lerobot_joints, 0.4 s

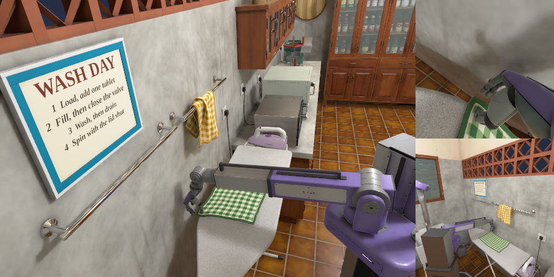R joints 48 83 222 1 -69 -3, 546 -526 885, -27 28 -92, 65 -65 -38, 38, tips 15 22 122, 24 75 123, 6 76 123, -8 31 78, -18 32 70. Torso joints 694. Camera 845 493 1879, -32 -82 -48, -91 41 -9
{"j1.pos": 48.1, "j2.pos": 83.4, "j3.pos": 222.2, "j4.pos": 1.1, "j5.pos": -69.0, "j6.pos": -3.1, "grip.pos": 41, "thumb_x.pos": 15.4, "thumb_y.pos": 22.4, "thumb_z.pos": 121.9, "index_x.pos": 24.0, "index_y.pos": 74.6, "index_z.pos": 123.2, "middle_x.pos": 6.4, "middle_y.pos": 75.6, "middle_z.pos": 123.3, "ring_x.pos": -8.3, "ring_y.pos": 31.3, "ring_z.pos": 78.2, "little_x.pos": -17.9, "little_y.pos": 31.9, "little_z.pos": 70.0, "t1.pos": 693.5}

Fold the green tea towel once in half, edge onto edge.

{"j1.pos": 47.8, "j2.pos": 83.6, "j3.pos": 259.3, "j4.pos": 0.4, "j5.pos": -78.3, "j6.pos": -2.6, "grip.pos": 23, "thumb_x.pos": 18.3, "thumb_y.pos": 29.9, "thumb_z.pos": 120.0, "index_x.pos": 24.1, "index_y.pos": 75.2, "index_z.pos": 122.6, "middle_x.pos": 6.4, "middle_y.pos": 75.6, "middle_z.pos": 123.3, "ring_x.pos": -8.3, "ring_y.pos": 31.0, "ring_z.pos": 77.4, "little_x.pos": -17.7, "little_y.pos": 32.1, "little_z.pos": 70.5, "t1.pos": 693.4}
